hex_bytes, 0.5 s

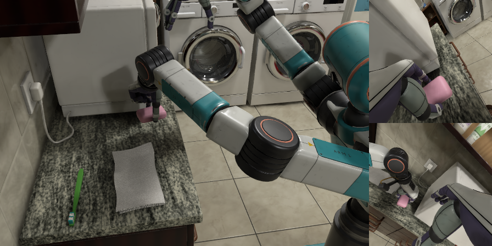R 13 296 902, 0 100 0, -99 0 -16, 93, tips 15 -10 122, 21 103 119, 4 105 123, -13 105 119, -28 101 98. L -97 520 823, 0 100 -1, 41 -1 -91, 25, tips 15 -13 122, 15 -75 123, 7 -32 71, -8 -29 64, -17 -31 57. Camera 592, 0 56 83, 100 0 0

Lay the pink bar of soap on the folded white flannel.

80080080080080080000080080080080080080080080080080080080080080080070396A7F18088073BDE43800800800800800800800800800800800800800800800
